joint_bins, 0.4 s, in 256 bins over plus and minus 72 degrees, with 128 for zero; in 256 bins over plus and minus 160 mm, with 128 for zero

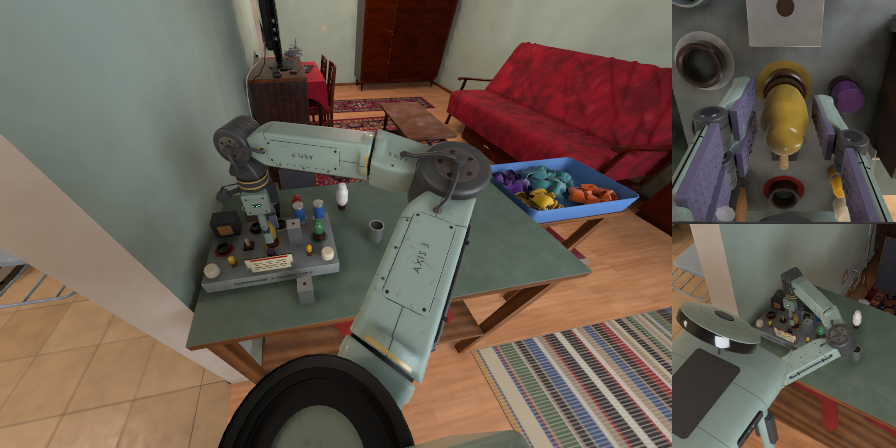R joints 47 108 -82 112 -71 90 -25, 663 86 98, 0 0 -100, -100 0 0, 41. Torso joints 618. Base. Camera 236 -15 530, 69 -13 -71, -18 -98 0

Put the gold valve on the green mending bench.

128 128 128 128 128 128 128 44 128 128 128 128
